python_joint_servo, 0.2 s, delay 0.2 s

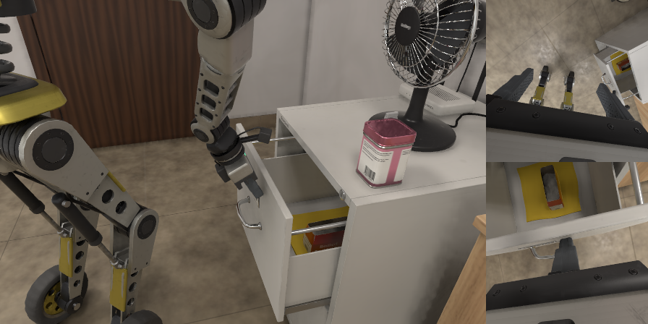R joints -16 75 -54 104 -7 -46 129, 204 -465 277, 34 -33 -88, -71 -71 0, 0. L joints 105 6 -81 70 -79 104 -113, 465 -14 746, 0 0 -100, 0 -100 0, 110. Torso joints 416. Camera -366 -773 767, 72 44 -53, 52 -86 -1
right.servo_j([-0.285, 1.308, -0.950, 1.819, -0.127, -0.797, 2.251])
right.gripper.move(0.000)
left.servo_j([1.828, 0.105, -1.421, 1.228, -1.383, 1.819, -1.976])
left.gripper.move(0.110)
torso.move(0.416)

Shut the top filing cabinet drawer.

right.servo_j([-0.210, 1.313, -0.932, 1.719, -0.016, -0.706, 2.142])
right.gripper.move(0.002)
left.servo_j([1.828, 0.104, -1.421, 1.226, -1.383, 1.819, -1.977])
